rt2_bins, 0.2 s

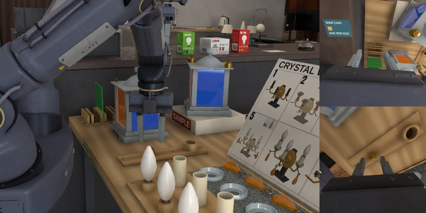R 383 52 59, 0 0 -100, 98 -21 0, 42. L 470 507 282, 0 0 -100, 28 -96 0, 60. Base. Camera 289 -838 382, 13 96 -26, 99 -12 2

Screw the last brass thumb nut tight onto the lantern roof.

0 128 127 117 128 128 128 158 128 128 128 128 128 128 116 128 128 128
